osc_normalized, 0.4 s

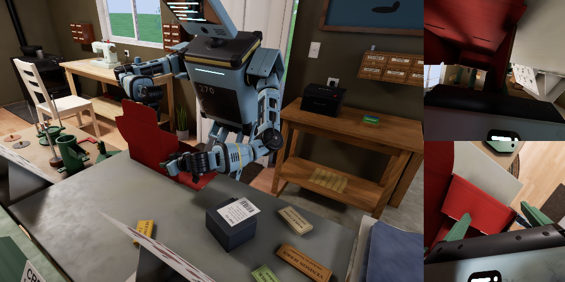R 454 -139 898, 3 -24 -97, -69 -71 16, 110. L 558 64 860, -1 -91 -42, 100 0 -2, 2. Base. Camera 1112 695 1424, -72 -50 -48, -58 81 2

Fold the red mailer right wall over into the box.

[0.034, -0.040, -0.009, -0.049, -0.079, 0.346, -1.00, 0.000, 0.000, 0.000, 0.000, 0.000, 0.000, 0.99, 0.000, 0.000, 0.000]
